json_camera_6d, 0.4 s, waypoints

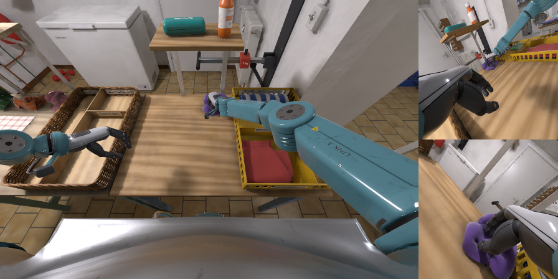R 15 -180 769, -9 24 97, -26 -94 21, 26, tips 15 26 125, 21 67 125, 4 68 125. L -294 37 476, 40 51 76, -50 82 -29, 25, tips 15 -27 124, 21 -67 126, 4 -67 126. Base. Head 0 57. Camera 582, 0 -54 -84
{"right": {"position": [0.015, -0.180, 0.769], "rotation": [-0.963, 0.228, -0.146, -0.256, -0.944, 0.209], "gripper": 0.026, "thumb": [0.015, 0.026, 0.125], "index": [0.021, 0.067, 0.125], "middle": [0.004, 0.068, 0.125]}, "left": {"position": [-0.294, 0.037, 0.476], "rotation": [0.771, 0.266, -0.579, -0.498, 0.818, -0.287], "gripper": 0.025, "thumb": [0.015, -0.027, 0.124], "index": [0.021, -0.067, 0.126], "middle": [0.004, -0.067, 0.126]}, "base": [0.000, 0.000, 0.000], "head": [0.001, 1.000]}

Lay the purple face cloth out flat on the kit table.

{"right": {"position": [0.015, -0.174, 0.777], "rotation": [-0.962, 0.230, -0.145, -0.258, -0.941, 0.219], "gripper": 0.042, "thumb": [0.015, 0.017, 0.125], "index": [0.021, 0.078, 0.125], "middle": [0.004, 0.076, 0.125]}, "left": {"position": [-0.294, 0.037, 0.476], "rotation": [0.771, 0.265, -0.579, -0.498, 0.818, -0.287], "gripper": 0.024, "thumb": [0.015, -0.028, 0.124], "index": [0.021, -0.067, 0.126], "middle": [0.004, -0.066, 0.125]}, "base": [0.000, 0.000, 0.000], "head": [0.001, 1.000]}
